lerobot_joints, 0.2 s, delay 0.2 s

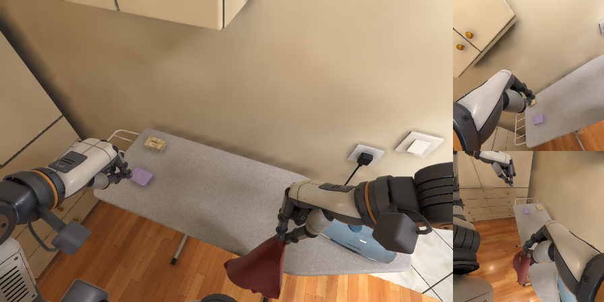R joints 101 12 -57 113 102 -77 61, 225 128 1277, -41 20 -89, 55 84 -6, 0, tips 11 42 124, 19 49 125, 7 45 63, -10 43 56, -22 42 51. L joints -51 58 118 115 104 -97 -4, 227 447 1279, 35 0 -94, -94 0 -35, 0, tips 10 -45 122, 21 -49 125, 6 -44 69, -10 -41 61, -22 -40 55. Torso joints 664. Camera 73 179 1664, 58 21 -79, 35 -94 1
{"right_j1.pos": 101.1, "right_j2.pos": 12.3, "right_j3.pos": -57.1, "right_j4.pos": 113.0, "right_j5.pos": 102.4, "right_j6.pos": -77.4, "right_j7.pos": 61.3, "right_grip.pos": 0, "right_thumb_x.pos": 10.6, "right_thumb_y.pos": 41.6, "right_thumb_z.pos": 124.2, "right_index_x.pos": 19.2, "right_index_y.pos": 49.4, "right_index_z.pos": 125.2, "right_middle_x.pos": 6.6, "right_middle_y.pos": 44.9, "right_middle_z.pos": 62.8, "right_ring_x.pos": -10.0, "right_ring_y.pos": 42.9, "right_ring_z.pos": 55.9, "right_little_x.pos": -21.9, "right_little_y.pos": 41.8, "right_little_z.pos": 51.0, "left_j1.pos": -51.1, "left_j2.pos": 57.9, "left_j3.pos": 118.0, "left_j4.pos": 114.7, "left_j5.pos": 103.8, "left_j6.pos": -96.8, "left_j7.pos": -4.3, "left_grip.pos": 0, "left_thumb_x.pos": 9.8, "left_thumb_y.pos": -45.0, "left_thumb_z.pos": 122.1, "left_index_x.pos": 20.8, "left_index_y.pos": -48.8, "left_index_z.pos": 125.1, "left_middle_x.pos": 6.3, "left_middle_y.pos": -43.8, "left_middle_z.pos": 68.7, "left_ring_x.pos": -9.8, "left_ring_y.pos": -40.9, "left_ring_z.pos": 60.9, "left_little_x.pos": -21.6, "left_little_y.pos": -39.7, "left_little_z.pos": 54.9, "t1.pos": 664.1}

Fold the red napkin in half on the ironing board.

{"right_j1.pos": 101.1, "right_j2.pos": 12.3, "right_j3.pos": -57.1, "right_j4.pos": 113.0, "right_j5.pos": 102.4, "right_j6.pos": -77.4, "right_j7.pos": 61.3, "right_grip.pos": 0, "right_thumb_x.pos": 16.2, "right_thumb_y.pos": 55.9, "right_thumb_z.pos": 118.3, "right_index_x.pos": 19.4, "right_index_y.pos": 34.5, "right_index_z.pos": 118.9, "right_middle_x.pos": 6.6, "right_middle_y.pos": 44.6, "right_middle_z.pos": 62.9, "right_ring_x.pos": -10.1, "right_ring_y.pos": 43.2, "right_ring_z.pos": 55.7, "right_little_x.pos": -21.3, "right_little_y.pos": 41.0, "right_little_z.pos": 51.6, "left_j1.pos": -51.1, "left_j2.pos": 57.9, "left_j3.pos": 118.0, "left_j4.pos": 114.7, "left_j5.pos": 103.8, "left_j6.pos": -96.8, "left_j7.pos": -4.3, "left_grip.pos": 0, "left_thumb_x.pos": 11.9, "left_thumb_y.pos": -45.4, "left_thumb_z.pos": 122.1, "left_index_x.pos": 21.0, "left_index_y.pos": -47.4, "left_index_z.pos": 124.9, "left_middle_x.pos": 6.3, "left_middle_y.pos": -43.8, "left_middle_z.pos": 68.8, "left_ring_x.pos": -10.0, "left_ring_y.pos": -40.8, "left_ring_z.pos": 60.8, "left_little_x.pos": -20.6, "left_little_y.pos": -39.7, "left_little_z.pos": 55.9, "t1.pos": 664.1}
